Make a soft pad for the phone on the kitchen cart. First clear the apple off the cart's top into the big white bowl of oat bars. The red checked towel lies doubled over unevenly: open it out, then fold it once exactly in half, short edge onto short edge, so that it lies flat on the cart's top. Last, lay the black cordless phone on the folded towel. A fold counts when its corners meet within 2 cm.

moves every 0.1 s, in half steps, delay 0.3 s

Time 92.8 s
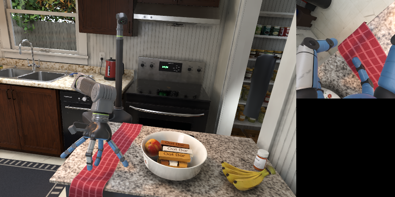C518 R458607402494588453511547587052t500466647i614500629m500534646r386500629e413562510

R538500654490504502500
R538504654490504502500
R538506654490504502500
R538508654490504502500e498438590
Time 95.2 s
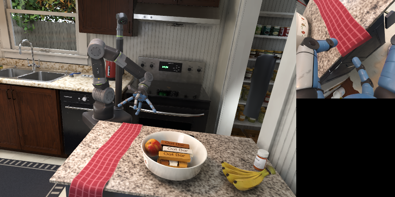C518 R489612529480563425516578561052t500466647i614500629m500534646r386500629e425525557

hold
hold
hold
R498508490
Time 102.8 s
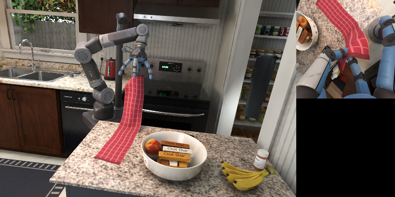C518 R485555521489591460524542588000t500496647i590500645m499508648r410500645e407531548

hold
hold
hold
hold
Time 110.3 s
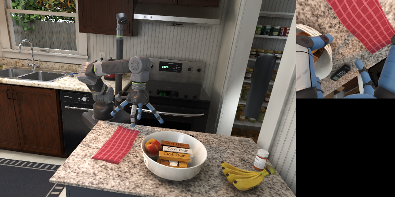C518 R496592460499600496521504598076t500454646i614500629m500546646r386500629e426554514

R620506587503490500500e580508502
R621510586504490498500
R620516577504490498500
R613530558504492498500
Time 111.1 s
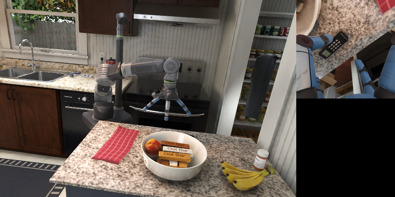C518 R533596485500600500511500599076t500454646i614500629m500546646r386500629e452557515

R542556478
R526538485
R513520490
hold
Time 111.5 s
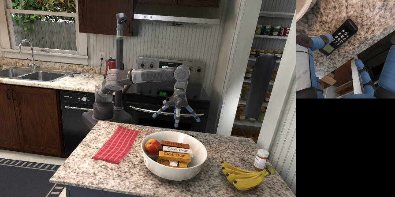C518 R544605484500600501509499600076t500454646i614500629m500546646r386500629e461564515

hold
hold
R503516497
R508530494499502502500
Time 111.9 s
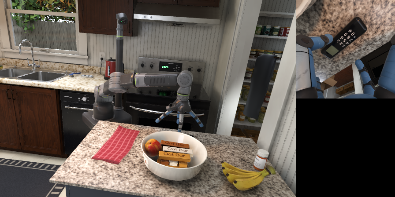C518 R547609483500600501509499600076t500454646i614500629m500546646r386500629e463565515

R511546491499504502500
R512550492
R509548492
R508546494
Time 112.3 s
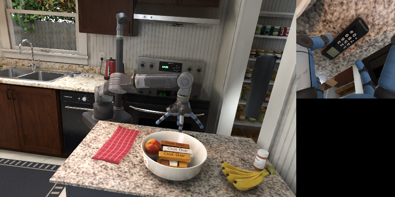C518 R547613482500600500510500599076t500454646i614500629m500546646r386500629e464567514

R504542495
R504536495
R503526497
hold
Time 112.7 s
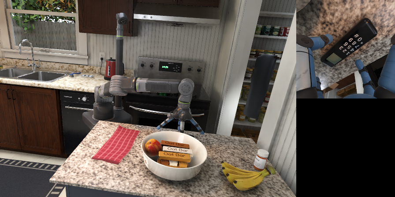C518 R549620481500600500511500599076t500454646i614500629m500546646r386500629e464570513

hold
hold
hold
Rt500502500m500498500
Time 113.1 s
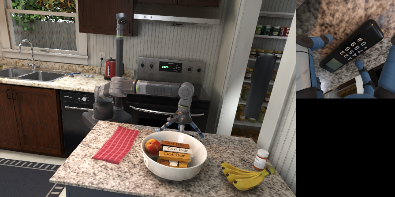C518 R549623480500600500511500599076t500454646i614500629m500546646r386500629e464571512

Rt500508500m500492500
Rt500512500m500488500
Rt500512500m500488500
Rt500511500m500488500
Rt500511500m500488500
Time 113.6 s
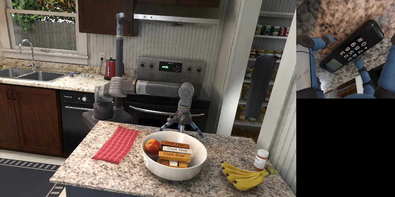C518 R549623480500600500511500599063t500461646i614500629m500539646r386500629e464571512

Rt500502499m500497499
Rt500505497i497500503m500491496r503500503
Rt500511494i494500505m500482491r506500505
Rt500515494i494500505m500478490r506500505
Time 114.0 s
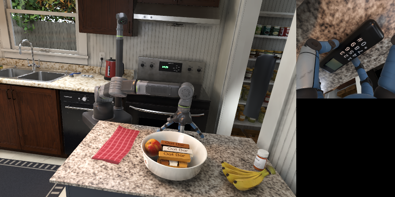C518 R549623480500600500511500599044t500470647i614500629m500531647r386500629e464571512

Ri494500505r506500505
Rt500516494i494500505r506500505
Ri493500505r507500505
Rt500515494i494500504m500479491r507500505
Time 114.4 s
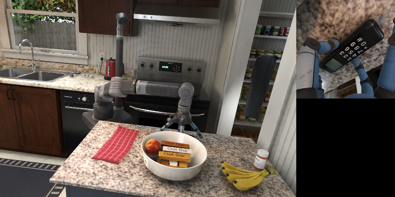C518 R549623480500600500511500599043t500471646i609500634m500529645r391500634e464571512

Ri496500503r506500504
Ri495500503r506500504
hold
R499496502i498500501r502500501
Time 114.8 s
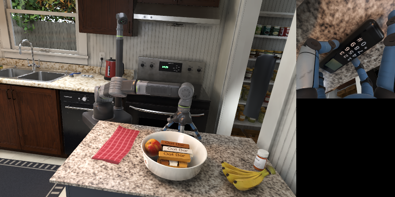C518 R549623480500600500511500599042t500471646i602500639m500529645r399500640e464571512

R491480508i498500501
R482462516
R469446524i497500501r502500501
R459438533e450460500
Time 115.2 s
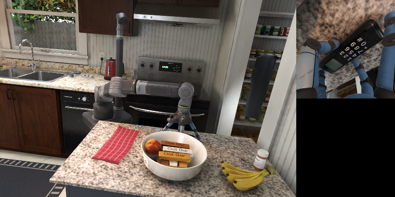C518 R549623480500600500511500599042t500471646i598500642m500529645r403500642e464571512

R442438548500494500500i497500501e430454499
R426442560500488500500i496500502r502500501e412450499
R411450569499484502500i495500502e395446504
R402460570502482501500
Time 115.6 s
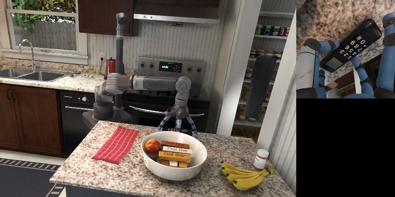C518 R544615484500600500511500599042t500471646i595500643m500529645r404500643e459566512

R401470556502478501500
R405478538502476501500
R413486516502468501500
R423492498502460501500
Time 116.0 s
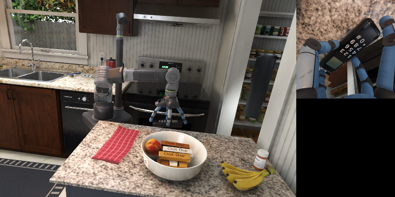C518 R529607495500600499501501600042t500471646i589500645m500529645r406500644e440556513

R429498482502454501500
R432500469500450500500e439522488
R431504461500450500500
R431504455500450500500
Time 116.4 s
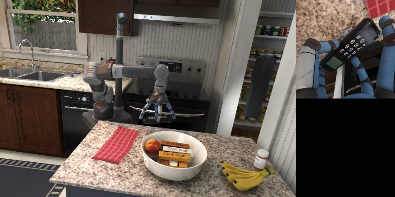C518 R516605497500600500482500598042t500471646i589500645m500529645r406500644e427555513

R432506451502450501500
R432506451502450501500
R433506449500450503500
R430506449499450502500
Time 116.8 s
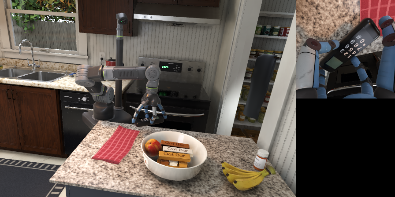C518 R505606490500600500456500590042t500471646i589500645m500529645r406500644e417559511

R433506449500450500500e451534493
R432506448500450500500
R432506448500450500500
R432506448500450500500
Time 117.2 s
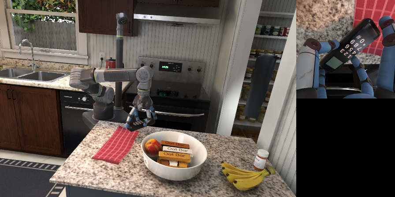C518 R495607482500600500433500574042t500471646i589500645m500529645r406500644e410563510

R430506449499450502500
R432508451500450500500e461506512
R433510452499448502500e463504513
R439514454500452500500e465508510
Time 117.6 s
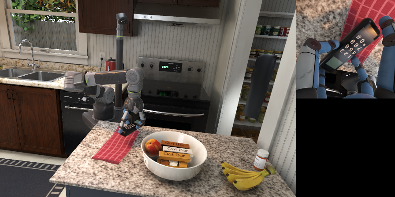C518 R484608474500600500416500554042t500471646i589500645m500529645r406500644e403568510

R453530463500462500500
R468544476
R482554487
R491554495499496502500
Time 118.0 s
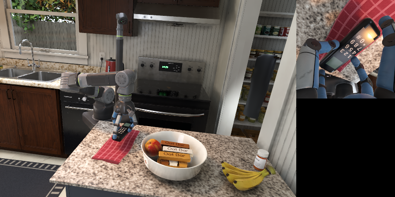C518 R475611467500600500405500530042t500471646i589500645m500529645r406500644e398569511

R497548497
R498538499
hold
R500512500
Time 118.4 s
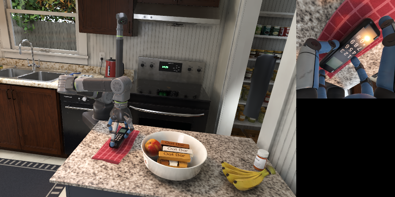C518 R472619465499600500403500525042t500471646i589500645m500529645r406500644e395573511

hold
hold
hold
R500500500500500500500
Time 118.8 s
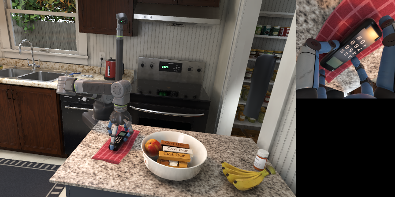C518 R472621465499600499403499526042t500471646i590500645m500529645r406500644e394573511

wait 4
R500500500
hold
hold
hold
Rt500510496m500486495r501500500
Rt500502499m500497499r501500500
Rt500499500m500501500r499500500
Rt500499500m500501500r499500500
Rt500498500m500501500
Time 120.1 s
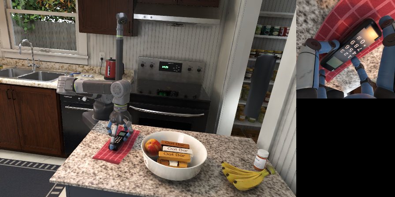C518 R472621465499600499403499526042t500471646i590500645m500529646r406500644e394573511

Rt500498500m500502500
Rt500492500i507500497m500507500r495500497
Rt500488500i516500491m500512500r489500493
Rt500490501i517500491r485500490
Ri515500490r486500490
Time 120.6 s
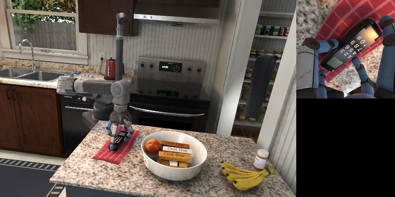C518 R472621465499600499403499526049t500468646i590500645m500533646r405500644e394573511

Ri511500492
Rt500499500i507500494m500501501r495500495
Rr497500497
Rr497500497
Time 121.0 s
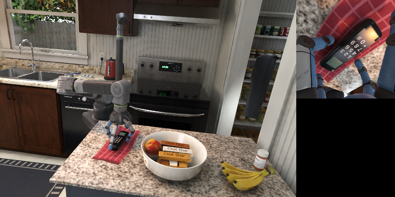C518 R472621465499600499403499526071t500457647i608500634m500544646r390500633e394573511

Ri502500498r497500498
hold
Ri503500498r497500497
hold
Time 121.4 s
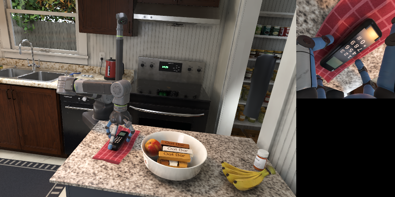C518 R472621465499600499403499526073t500456647i611500633m500545647r389500632e394573511

Ri504500496
R500494500t500496500i502500498m500503500
R502478501501500498500t500491500m500509500
R503456503t500486500m500514500
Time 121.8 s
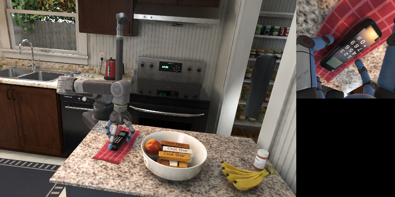C518 R472621465499600499403499526073t500456647i612500631m500544647r386500630e394573511

R500432506t500485500m500516500
R498412512
R492400525e506438534
R484394541e496426549
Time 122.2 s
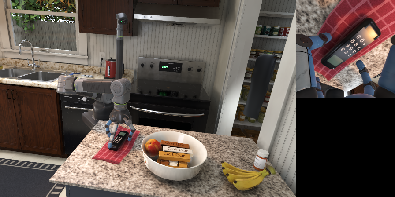C518 R472617465500600500403500526094t500445647i614500629m500554647r386500629e395571512

R474394565e483412570
R469394581e474422575
R465398591e474422587
R467406590e475432583
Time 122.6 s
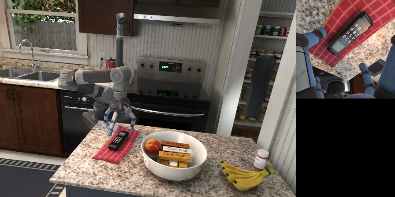C518 R471602469500600499403500526109t500437647i614500629m500563647r386500629e395561518

R473422576e481450570
R481442557
R487466534
hold
